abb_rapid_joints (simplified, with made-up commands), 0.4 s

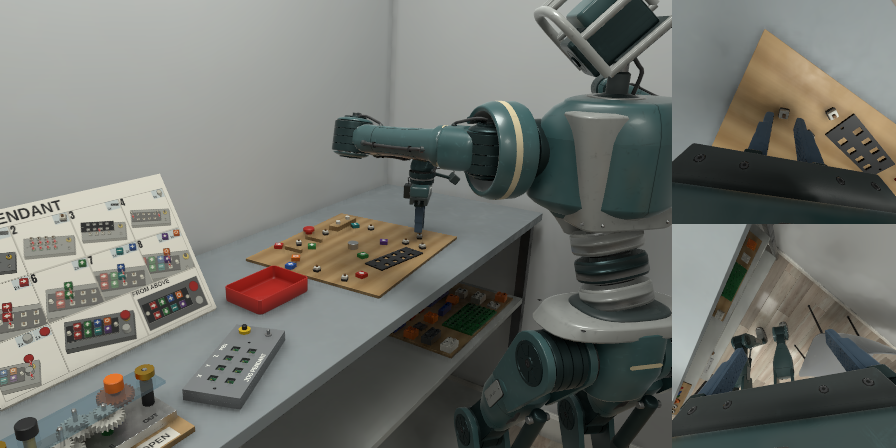R joints 74 52 -55 125 95 -114 71, 358 -212 205, 0 0 -100, 0 -100 0, 110. L joints 89 46 -103 100 -93 77 -60, 463 212 46, -1 1 -100, -91 42 1, 29. Torso joints 379. Base. Camera -919 695 549, 93 -17 -33, -18 -98 0
T_ROB_R: MoveAbsJ [74.5,52.3,-55.4,124.7,94.9,-113.6,70.6], v10, fine, tool0;
T_ROB_R: g_MoveTo 110.0;
T_ROB_L: MoveAbsJ [88.8,45.5,-103.1,99.8,-93.1,77.2,-60.3], v10, fine, tool0;
T_ROB_L: g_MoveTo 29.3;
Set_torso [379.4];
Set_base [0.0,0.0,0.0];

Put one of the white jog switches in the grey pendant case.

T_ROB_L: MoveAbsJ [87.9,45.4,-103.2,99.3,-93.3,76.3,-62.8], v20, fine, tool0;
